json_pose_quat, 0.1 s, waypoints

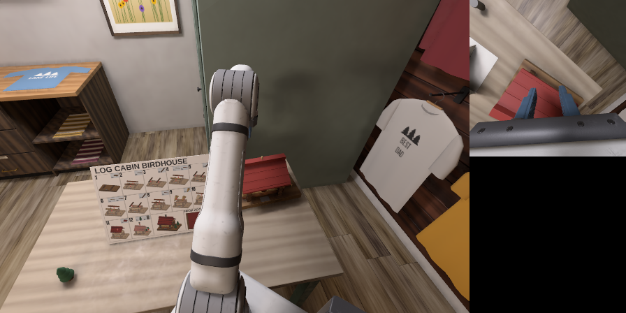R 313 -598 219, 0 0 -100, -8 -100 0, 37. Base. Head -59 42. Camera -34 78 793, 38 -64 -67, -86 -51 0
{"arm": {"position": [0.313, -0.598, 0.219], "rotation": [0.001, 0.999, -0.040, -0.002], "gripper": 0.037}, "base": [0.000, 0.000, 0.000], "head": [-1.035, 0.735]}

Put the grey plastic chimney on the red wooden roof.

{"arm": {"position": [0.398, -0.530, 0.158], "rotation": [0.000, 0.984, -0.180, -0.001], "gripper": 0.046}, "head": [-1.032, 0.736]}
